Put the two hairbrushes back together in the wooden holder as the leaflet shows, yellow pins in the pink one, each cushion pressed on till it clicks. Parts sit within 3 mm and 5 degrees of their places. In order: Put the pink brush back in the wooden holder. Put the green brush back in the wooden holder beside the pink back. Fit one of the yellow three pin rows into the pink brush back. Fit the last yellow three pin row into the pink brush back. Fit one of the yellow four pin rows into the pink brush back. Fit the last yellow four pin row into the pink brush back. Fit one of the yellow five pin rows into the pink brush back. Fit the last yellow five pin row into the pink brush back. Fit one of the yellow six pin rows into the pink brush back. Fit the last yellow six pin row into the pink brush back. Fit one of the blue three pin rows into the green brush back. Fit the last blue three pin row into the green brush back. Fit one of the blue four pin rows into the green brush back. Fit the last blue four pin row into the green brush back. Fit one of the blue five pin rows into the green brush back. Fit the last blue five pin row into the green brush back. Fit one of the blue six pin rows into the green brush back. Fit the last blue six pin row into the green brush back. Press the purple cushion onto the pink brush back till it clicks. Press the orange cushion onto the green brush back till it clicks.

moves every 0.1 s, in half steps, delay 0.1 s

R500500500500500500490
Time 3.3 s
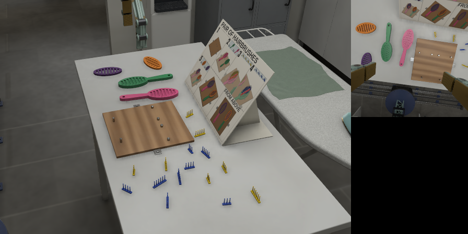C536 R464651571500600500532500405176e361518541

R500508502
R501522506500502500461
R501548512500504500500
R502576516500506500460
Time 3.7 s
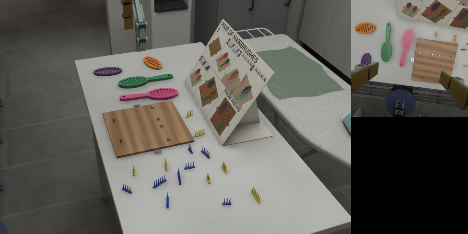C536 R465656572500600500530500405152e363520542

R501596520500506500460
R503604522500508500460
R502604524501508498460
R502606522501508498460
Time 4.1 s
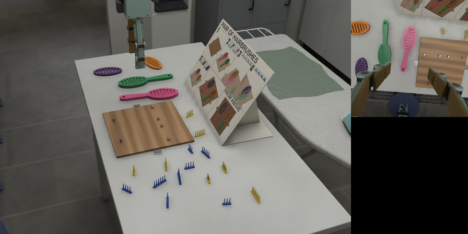C536 R465677577499600500525500403094e372528547

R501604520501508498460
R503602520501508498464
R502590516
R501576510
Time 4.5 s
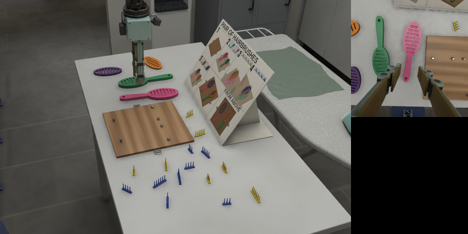C536 R465699581499600500520500402044e381539552

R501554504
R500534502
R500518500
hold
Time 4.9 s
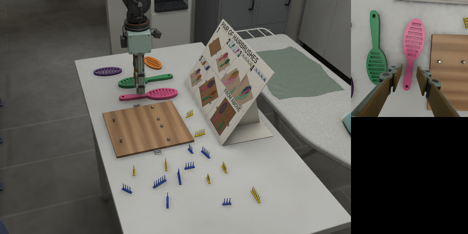C536 R466708581499600500520500402044e384543553

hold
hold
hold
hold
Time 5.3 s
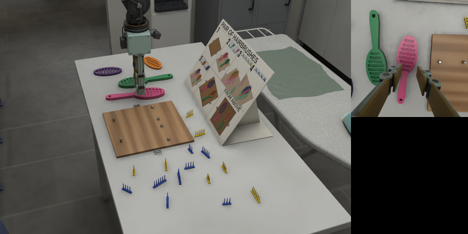C536 R466708581500600500520500402044e384543553

R500498500
R500490500
R496478499
R480462501
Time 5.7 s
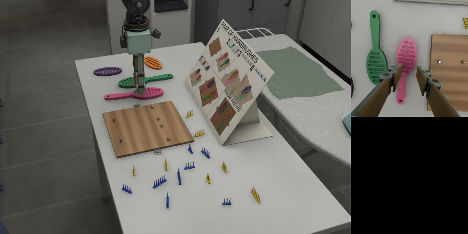C536 R465705581500600500520500402044e383541553

R462458504
R443476504500502500500
R435504502
R449528503
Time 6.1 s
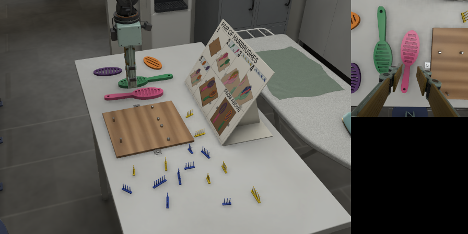C536 R455701582501600501519500402044e375533553

R472536503499500502500
R490534502
R496522501
R500510498
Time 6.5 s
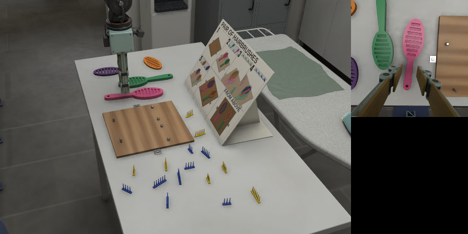C536 R451707582500600500519500402044e376535554

hold
hold
hold
R500508502
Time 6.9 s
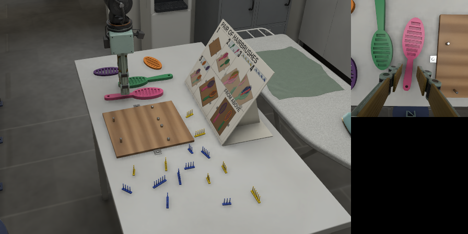C536 R451708582500600500519500402044e377536554

R500518502
R500528502
R500530500
R500526498
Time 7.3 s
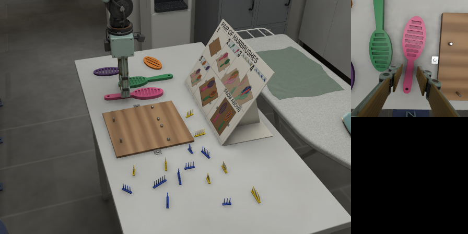C536 R451713582500600500519500402044e379539555

R500518498
hold
hold
R500500500
R500500500500500500460
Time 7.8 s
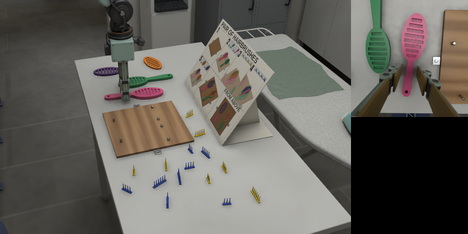C536 R451715582500600500519500402044e380540556

R500500500500500500460
R500500500500500500460
R500500500500500500460
hold
hold
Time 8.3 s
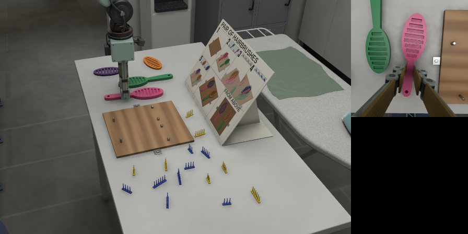C536 R451715582500600500519500402023e380540556

hold
hold
R500484500
R501466498
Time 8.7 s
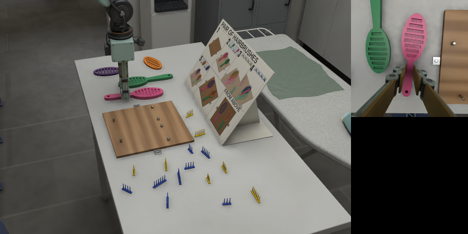C536 R451714582500600500519500402022e380539555

R504446476500498500500
R512440451500496500500
R519456421500492502500
R526482399500490502500
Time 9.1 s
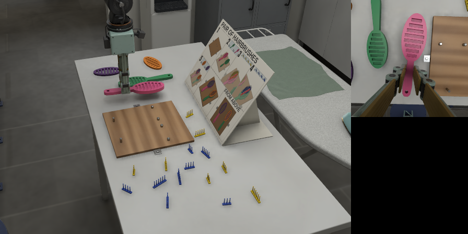C536 R453703573500600500523500403022e376533548

R528502390500490500500
R524502393498490500500
R522504410498490499500
R519512427
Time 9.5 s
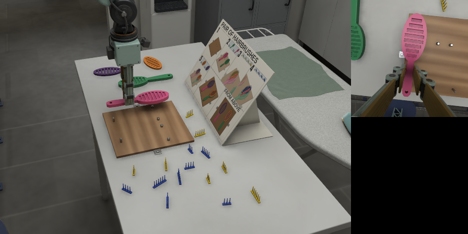C536 R459704551499600502530502405022e380533534

R511516456496498499500
R505516478
R503512495
hold
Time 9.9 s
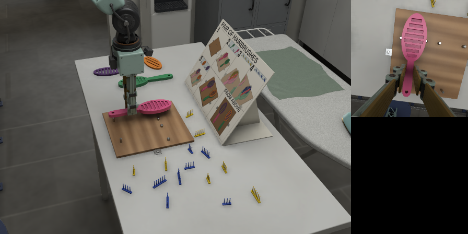C536 R460707544499600500531501405022e382535531

hold
hold
R500504500
R500508500
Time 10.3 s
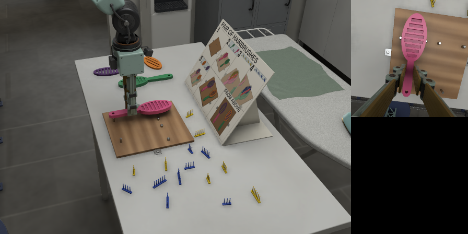C536 R460707544500600500531500405022e382535532

R500512500
R500512500
R500512500
R500512500
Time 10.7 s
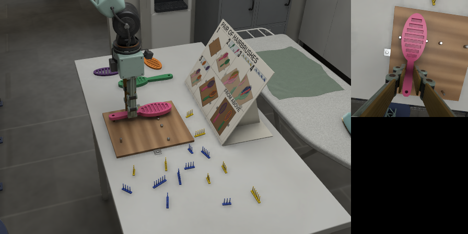C536 R460710544499600500531500405022e384537532

R500512500
R500512500
R498512500
R498510500
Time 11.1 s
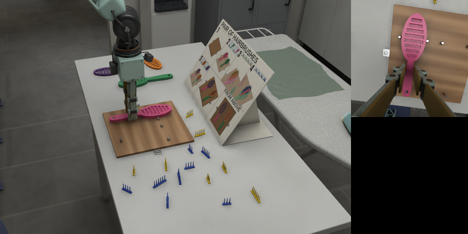C536 R460712544499600500531500405022e385538532

hold
hold
R500504500500500500515
R500504500500500500511
hold
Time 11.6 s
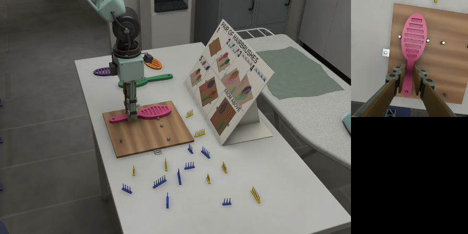C536 R460713544500600500531500405023e385538532

hold
hold
hold
hold
R500486500
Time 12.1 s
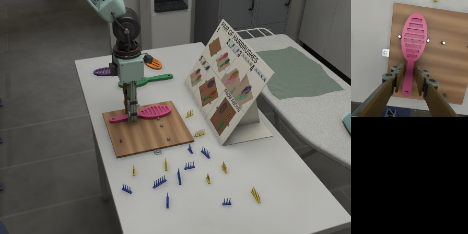C536 R460713544500600500531500405034e385539532

R500470502
R502444510
R506432525
R514444556
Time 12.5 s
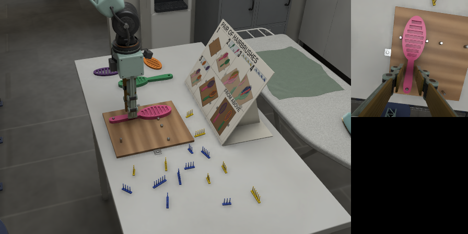C536 R461705546500600500531500405034e380533533

R521472583500500500503
R527494598
R526498603500500500505
R529502604
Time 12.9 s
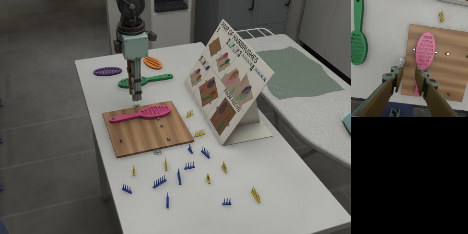C536 R465699563500600499531500405039e380536544

R526502603502498500500
R526500601
R526502603501500498503
R526502603
